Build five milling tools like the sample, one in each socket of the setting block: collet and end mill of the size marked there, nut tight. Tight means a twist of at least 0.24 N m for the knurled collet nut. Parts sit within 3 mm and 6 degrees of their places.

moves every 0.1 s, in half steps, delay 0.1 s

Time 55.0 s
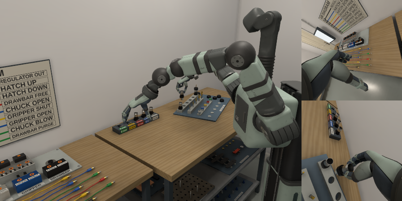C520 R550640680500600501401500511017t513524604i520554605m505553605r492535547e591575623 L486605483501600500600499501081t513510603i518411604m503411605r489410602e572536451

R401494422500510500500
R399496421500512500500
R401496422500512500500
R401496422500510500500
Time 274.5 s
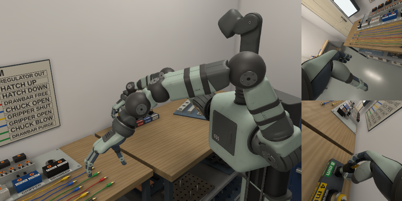C520 R448656605500600500406501465027t512520604i520559605m505559605r491534552e522584574 L468605405501600500594499533081t513510603i518411604m503411605r489410602e560536403

R503496498502598499500t502514497i499494499m500493498r500500498
R504494500502612499500r500500498
R504496500502616499500t502513497i499495499r500501498e475448448
R503496498502616499500t502511497m500494498r500501498
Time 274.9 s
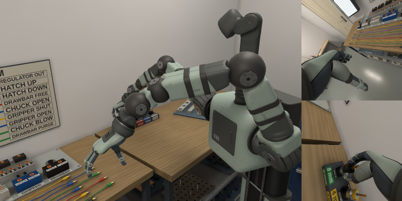C520 R448655605501600500406501534027t512519604i520559605m505559605r491534550e519566565 L468605405501600500594499533081t513510603i518411604m503411605r489410602e560536403

R503496498501616497500t502509498i499496499m500495499r500501498
R503496498501618497500t502508498m500494498
R503496498502620499500t502509498m500493498r500501499
R503496498502610499500t501511498i499494499m500492498
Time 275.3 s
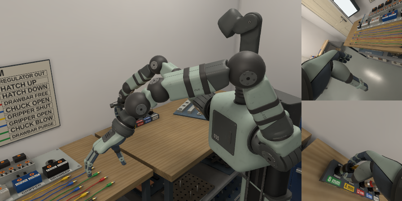C520 R449655605501600500463501593028t513519604i520559605m505560605r491535548e510564554 L468605405501600500594499533081t513510603i518411604m503411605r489410602e560536403

R503498498502600499500t501512498
R504498500502592499500
R504498500500582500500i500496499
R503498498498568501500t501507499i500498500m500497499e474628481
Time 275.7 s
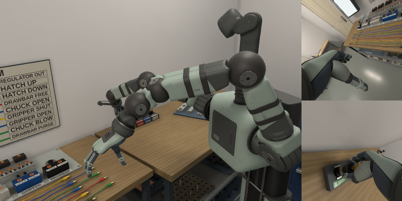C520 R448655605501600500532500595028t513518605i519559605m506559605r491536547e496581543 L468605405501600500594499533081t513510603i518411604m503411605r489410602e560536403

R504498495500544500500t500502500i500499500m500499500
R507496496501522497500t501500500i500501500m500501500
Rt501500500
Rt501499500i499501500m500501500
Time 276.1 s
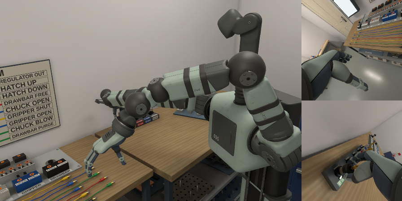C520 R448655605501600500557500582031t513517605i520560605m506560605r491536547e493600541 L468605405501600500594499533081t513510603i518411604m503411605r489410602e560536403

Ri499501500
Rt500497500i500504500m500503500
Rt500495500i500506500m500506500r500499503
Rt500496500i500504500r500498505
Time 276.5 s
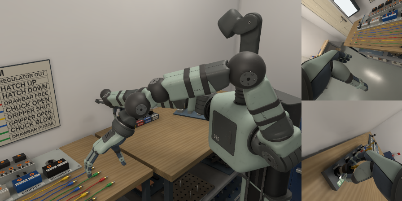C520 R448655604501600499557500582035t513515605i519563605m506562605r491536547e493600541 L468605405501600500594499533081t513510603i518411604m503411605r489410602e560536403

Ri500502500r500498505
R503498498499496503500r500499505
R504498500499472503500
R504498500500444500500
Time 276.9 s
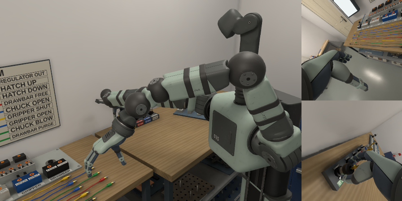C520 R448655605500600499555501584041t513512605i519566605m506567606r491533554e493599541 L468605405501600500594499533081t513510603i518411604m503411605r489410602e560536403

R507496496502424499500r500500501
R504494495500414500500
R502494496501406502500
R502496496501396502500e570424556
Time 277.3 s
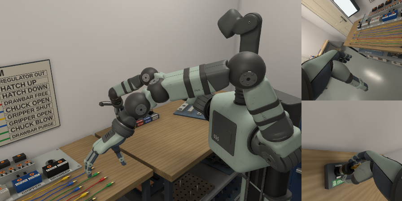C520 R448655605501600499503501600042t513512605i519566605m506567606r491534555e499577547 L468605405501600500594499533081t513510603i518411604m503411605r489410602e560536403

R502498496498388501500
R502498496498384501500
R503498498499382503500
R504498500499380503500
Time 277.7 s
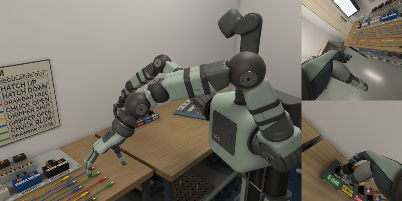C520 R448655604501600500430501571042t513512605i519566605m506567606r491534555e515564559 L468605405501600500594499533081t513510603i518411604m503411605r489410602e560536403

R503498501499380503500
R503498501498382501500
R503498501500388500500t500503500i500497500m500497500
R506500501500410500500t500505500i500495500m500494500
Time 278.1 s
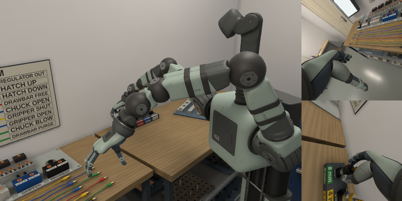C520 R448655604501600500400501495041t513512605i519566605m506567606r491534555e523570570 L468605405501600500594499533081t513510603i518411604m503411605r489410602e560536403

R506498501501428502500t500505500
R506498501501444502500t500501500m500497500
R506496501500456500500t500510498i500497499m499497498r500500499
R507496500500480500500t501523494i499491498m499491497r500500498
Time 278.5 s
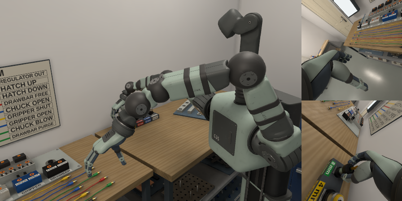C520 R448656605500600501415501447033t513515605i519561605m506561605r491534555e522587575 L468605405501600500594499533081t513510603i518411604m503411605r489410602e560536403

R505496497500510500500t503534487i499485496m499486494r500500497
R502496492498536501500t502530488
R503496493498550501500i498484496m500484495r500500498
R504496495500558500500t502524492i498486497m500487496r500500498
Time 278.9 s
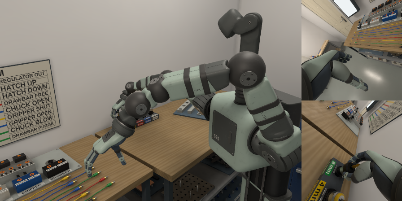C520 R448656605500600501410500457025t513521604i520559605m505559604r491534552e522587575 L468605405501600500594499533081t513510603i518411604m503411605r489410602e560536403

R503496498500578500500t502520494i498489497m500489497r500500498
R503496498502600499500t502515496i499492498m500492498r500500498
R504496500501614497500t502510498i499495499m500495499r500501498
R503496498501618497500t502507499i499497499m500496499r500501498e473452449
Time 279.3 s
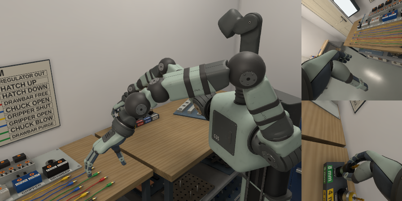C520 R448656605501600500401501515027t512520604i520559605m505559605r491534550e521570569 L468605405501600500594499533081t513510603i518411604m503411605r489410602e560536403

R503496498502618499500t502505499i499498499m500497499
R503496498502618499500t502504499m500498499r500501499
R503496498502616499500m500497499r500501501
R502496499502618499500t502506499i499496500m500495499
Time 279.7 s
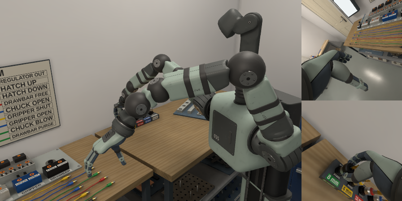C520 R448655605501600500454501589029t513519604i520560605m505560605r491535548e510564555 L468605405501600500594499533081t513510603i518411604m503411605r489410602e560536403

R502498499501610497500t502512497i499493499m500493498
R503498498501598497500t502518495i499491498m500491497r500500499
R506498499502588499500t502517496m500492497
R506498501501580502500t502515496r500501498
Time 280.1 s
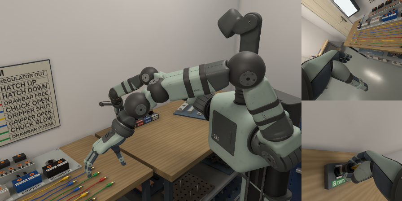C520 R448655605501600499525500597027t513519604i520558605m505559605r491535548e496581544 L468605405501600500594499533081t513510603i518411604m503411605r489410602e560536403

R504498500501568502500t501511498i499494499m500495499e475628478
R505498497500544500500t500504500i500498500m500498500r500500501
R505498497499522498500t501500500i500501500m500501500
R506498499t501500500i500501500
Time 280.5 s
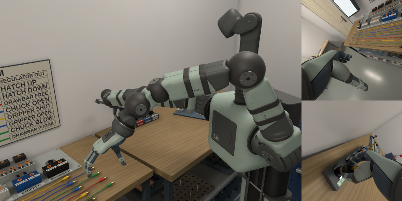C520 R448655605500600499556500583028t513518605i520559605m505559605r491536548e493598541 L468605405501600500594499533081t513510603i518411604m503411605r489410602e560536403

Rt501500500i500501500m500501500
Rt501500500i500501500m500501500
Rt501498500i500503500m500503500
Rt500495500i500507500m500505500r500499502
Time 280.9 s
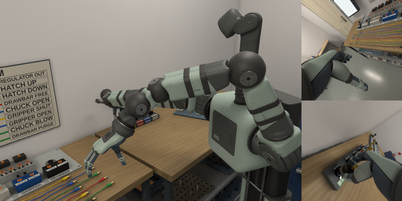C520 R448656605500600499557501582031t513517605i520561605m505561605r491536549e493600542 L468605405501600500594499533081t513510603i518411604m503411605r489410602e560536403

Ri500506500m500505500r500499504
Rt499497500i500503500r500499504
R505496497500496500500r500499504
R504498500501474502500r500499503
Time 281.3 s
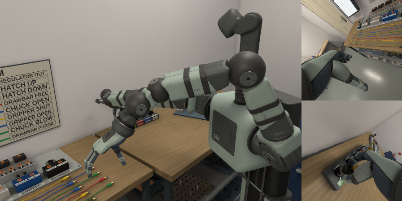C520 R448656605500600499557501582041t513512605i520566605m505566605r491534553e493600542 L468605405501600500594499533081t513510603i518411604m503411605r489410602e560536403

R504498500501448502500
R507494496500428500500
R503494493502418499500
R501496494500412500500e562406551
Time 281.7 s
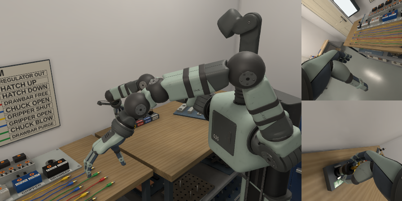C520 R449655605501600499521501598042t513512605i520566605m505566605r492534555e496584544 L468605405501600500594499533081t513510603i518411604m503411605r489410602e560536403

R502498496501400502500
R502498496499388503500
R502498496498384501500
R503498498498384501500
